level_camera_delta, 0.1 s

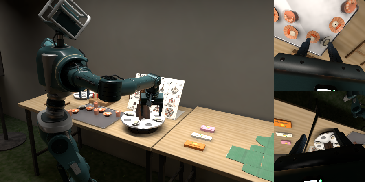R 76 532 1205, 0 95 32, -100 0 -1, 82. L -402 669 1825, 0 100 0, -96 0 27, 52. Base. Camera 1543, 0 32 95, 100 0 0

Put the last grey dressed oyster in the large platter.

R500500500500500500500 L496500504500503500500 B500500500
